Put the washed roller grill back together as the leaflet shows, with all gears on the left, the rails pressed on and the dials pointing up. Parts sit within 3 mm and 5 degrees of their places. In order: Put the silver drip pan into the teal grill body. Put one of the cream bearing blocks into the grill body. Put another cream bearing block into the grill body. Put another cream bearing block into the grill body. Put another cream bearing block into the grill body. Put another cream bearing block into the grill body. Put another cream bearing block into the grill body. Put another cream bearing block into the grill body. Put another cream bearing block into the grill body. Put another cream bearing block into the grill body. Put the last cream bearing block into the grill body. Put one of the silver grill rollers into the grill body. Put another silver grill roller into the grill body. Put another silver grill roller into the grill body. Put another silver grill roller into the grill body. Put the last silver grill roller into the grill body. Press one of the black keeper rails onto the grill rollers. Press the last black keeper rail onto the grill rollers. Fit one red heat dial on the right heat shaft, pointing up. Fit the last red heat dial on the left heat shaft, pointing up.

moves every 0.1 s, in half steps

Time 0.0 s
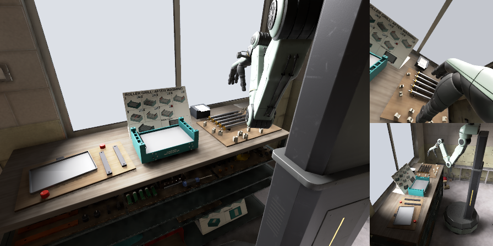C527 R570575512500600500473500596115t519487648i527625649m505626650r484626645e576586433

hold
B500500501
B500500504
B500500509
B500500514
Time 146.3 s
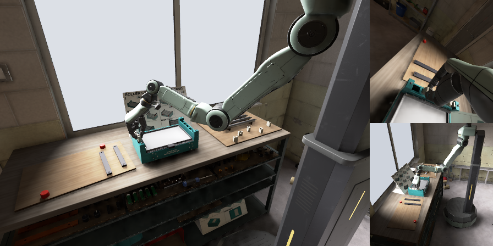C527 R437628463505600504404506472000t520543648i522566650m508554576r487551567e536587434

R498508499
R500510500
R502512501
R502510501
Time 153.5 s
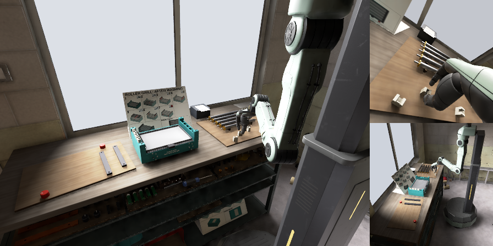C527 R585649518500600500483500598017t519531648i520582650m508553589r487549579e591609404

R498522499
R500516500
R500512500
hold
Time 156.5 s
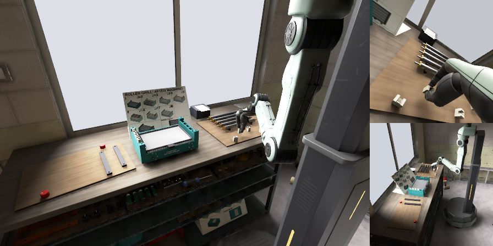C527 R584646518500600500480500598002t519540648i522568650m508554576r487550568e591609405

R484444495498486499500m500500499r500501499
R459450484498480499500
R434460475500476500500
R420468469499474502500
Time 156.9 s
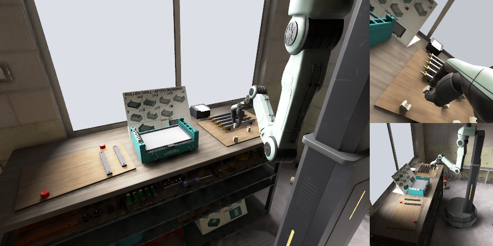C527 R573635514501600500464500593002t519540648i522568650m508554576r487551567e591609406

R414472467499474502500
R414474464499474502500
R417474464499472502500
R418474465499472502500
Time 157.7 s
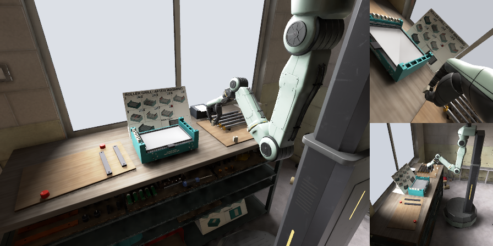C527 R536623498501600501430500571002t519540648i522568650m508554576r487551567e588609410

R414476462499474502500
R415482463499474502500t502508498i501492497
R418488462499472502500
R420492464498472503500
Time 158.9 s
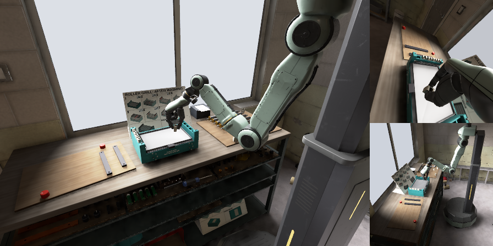C527 R482619473501600501401501517002t520540649i522568650m508554576r487551567e569605423

R419504471499472502500
R417502470499474502500
R419500468499474502500
R420498466500474503500
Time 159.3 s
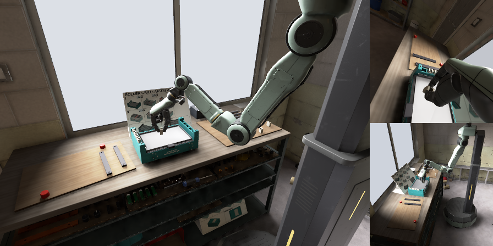C527 R464620466502600500400502496002t520540649i522568650m508554576r487551567e558601427

R422496468500474503500
R422498468499472502500
R423500469499474502500
R435508476500480503500
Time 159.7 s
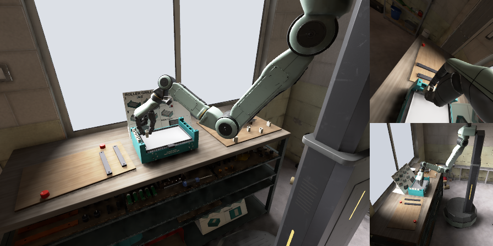C527 R447620458501600501403501476002t520540649i522568650m508554576r487551567e545594431

R451516482500484503500
R473524489499490502500
R488526493
R495524496
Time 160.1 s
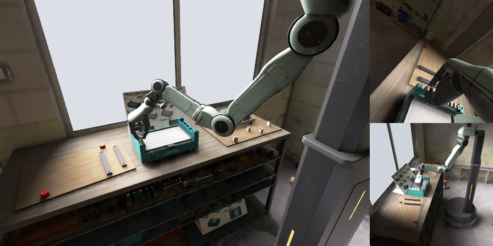C527 R442625456501600500404501470002t520540649i522568650m508554576r487551567e541592431

R497516498
R498508499502498501500
hold
hold
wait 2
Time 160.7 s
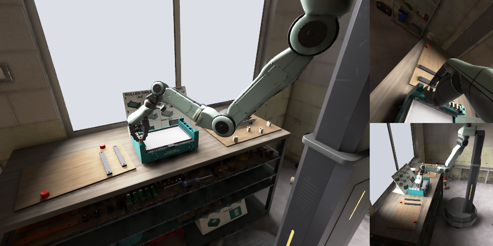C527 R441626456500600501405501470002t520540649i522568650m508554576r487551567e541592430

R502504497501496498500
R502510494502494497500
R501506496502496497500
hold
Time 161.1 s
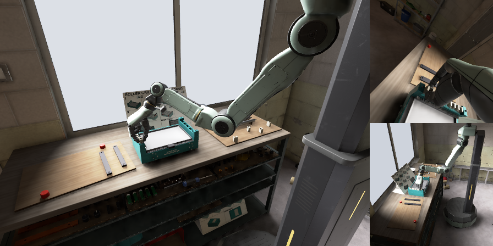C527 R442628455502600502406503467002t520540648i522568650m508554576r487551567e541592430

R500500500
hold
hold
R501504498
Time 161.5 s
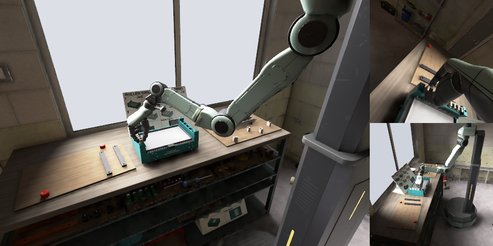C527 R442628455502600502406503467002t520540648i522568650m508554576r487551567e541592430

R501506498498500499500
R501508498
R498510499
R500512497
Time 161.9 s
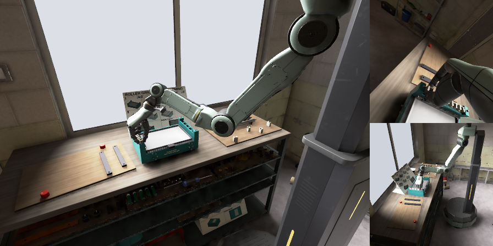C527 R441629455503600502406503467002t519540648i522568650m508554576r487551567e541592430

R501512498
R502512501
R502508501
Rt503508498i501494498
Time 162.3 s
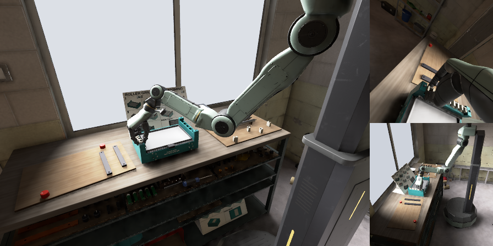C527 R441631455502600502406503467002t519540648i522568650m508554576r487551567e541592430

hold
R503504502
R502504501
R502504501t502506498i501494498
Rt500502499i500498499
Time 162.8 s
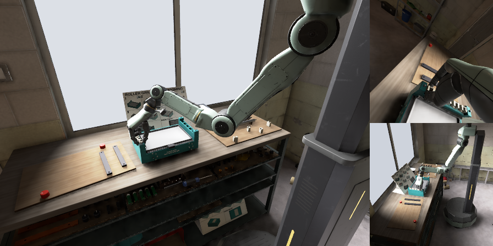C527 R441631455502600502406503467002t520541648i522569650m508554576r487551567e541592430

Rt500499500i500501500
hold
Rt500499500i500501500
Rt500499500i499502500
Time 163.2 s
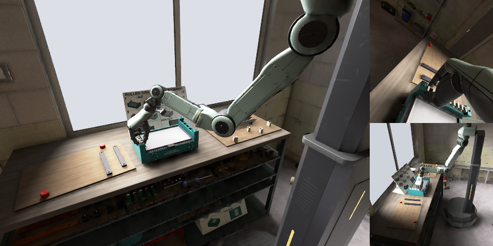C527 R441631455502600502406503467004t520539648i522570650m508554576r487551567e541592430

Rt500497500i499504500
Rt500494500i498510500m500499503r500499503
R500502500t500492500i498514500m500500505r500498507
Rt500495500i498512500m500497507r500497508
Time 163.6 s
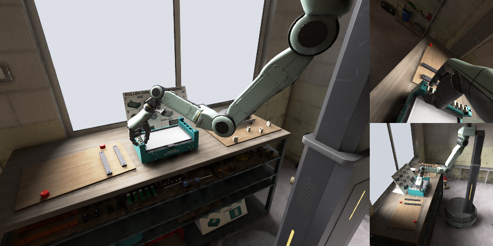C527 R442632455503600502406503467014t519533648i520579650m508553579r487550571e541592430

Rt500498500i499503500m500499508r500499507
Ri500498500m500501505r500500505
Rm499502504r500500503
Rm499500503
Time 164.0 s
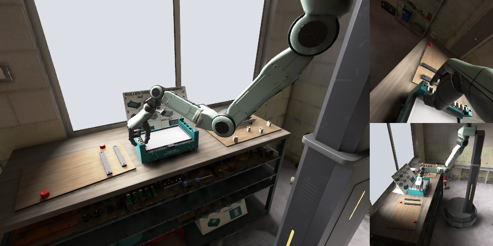C527 R442632455503600502406503467018t519531648i520582650m508553586r487549579e541592430

R500500500m500500503r500500501
Rm500500502
hold
hold
R503492500
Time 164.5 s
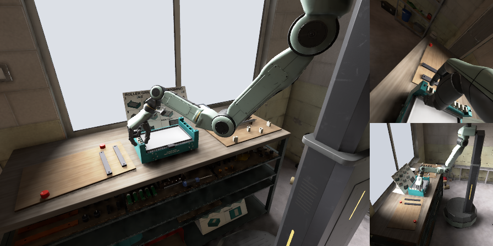C527 R442632455503600502406503467017t519531648i520582650m508552589r487549580e541592430

R504480501
R508468506500504500500
R516456515500508500500
R534454534500514500500
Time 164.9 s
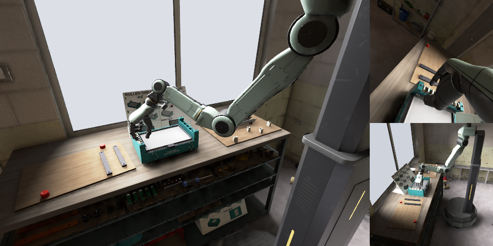C527 R445624458502600502404503471017t519531648i520582650m508552589r487549580e542592431

R552458550500522500500
R562476557498528499500
R563492559498532499500
R565498557501532498500
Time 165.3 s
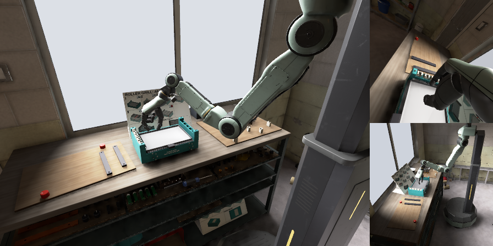C527 R458619471502600501400502493017t519531648i520582650m508552589r487549580e549596433

R566498555501532498500
R565498557500532497500
R563498559500532497500
R563502556501532498500
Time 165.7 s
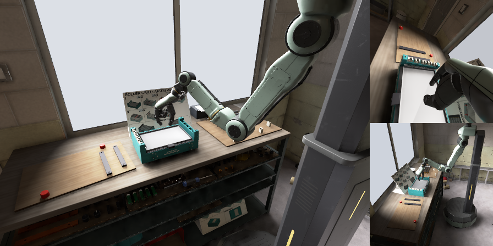C527 R472618484503600500402503518017t519531648i520582650m508552589r487549580e557599433

R563504553500532500500
R564500554500532500500
R567496557501532498500
R568496559501532498500
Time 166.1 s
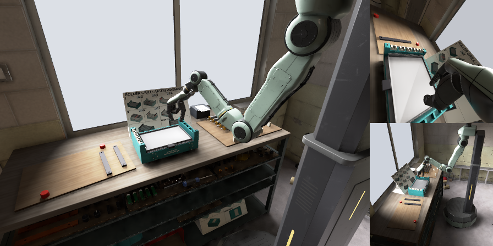C527 R487618497502600499409503542017t519531648i520582650m508552589r487549580e565601433

R565498560501532498500
R563498559501532498500
R565500557501532498500
R564500554501532498500
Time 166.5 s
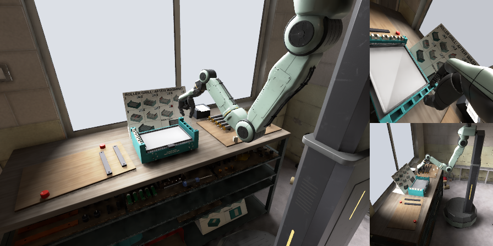C527 R502618511502600498423503564017t519531648i520582650m508552589r487549580e569602434

R563500553501532498500
R563500553501532498500
R563500556501532498500
R563498559501532498500
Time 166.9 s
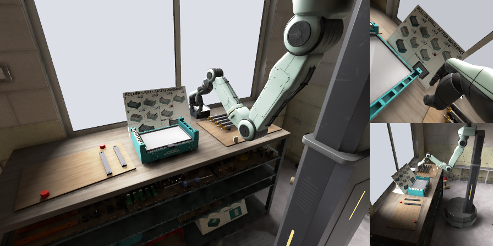C527 R516618523502600498441503581017t519531648i520582650m508552589r487549580e573602436

R564496561501530498500
R570492563501528498500
R577490564501526498500
R580490564501524498500
